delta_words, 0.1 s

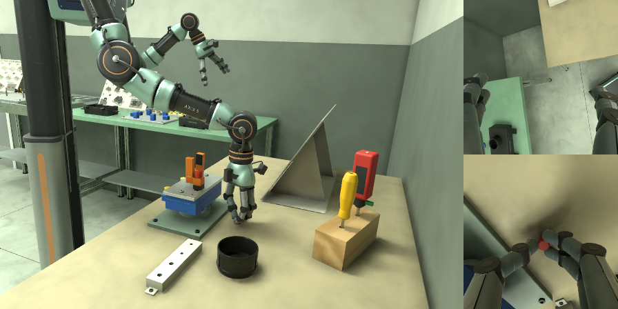R 33 391 783, -1 100 0, 60 0 -80, 5, tips 0 -11 145, 12 10 146, -12 11 146. L -64 79 1449, 47 88 6, -53 33 -78, 126, tips 0 76 145, 12 -74 147, -12 -74 147. Base. Camera 418, 1 28 96, 100 -5 0

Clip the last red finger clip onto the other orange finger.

R up 25 cw 7 close 5t500509496i500494497m500492497 L right 0 tipaway 0t500500500
